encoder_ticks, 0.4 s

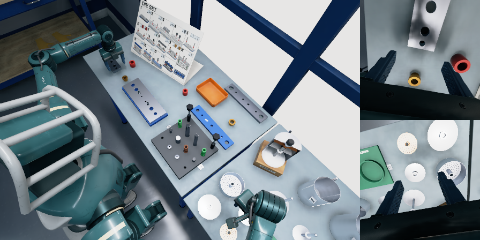R joints 114 75 -94 103 -79 107 -150, 401 -398 1056, 0 0 -100, 0 100 0, 62. L joints 98 83 -101 81 92 -88 -92, 405 564 914, -1 0 -100, 100 0 -1, 82. Torso joints 357. Base. Camera 191 -316 1808, 29 38 -88, 80 -60 1
3344,2899,980,3221,1145,3265,338,62,3160,2990,901,2968,3091,1052,1000,82,357,0,0,2048

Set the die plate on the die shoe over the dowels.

3342,2899,982,3222,1144,3265,337,62,3160,2965,880,2802,3105,1070,864,82,358,0,0,2048
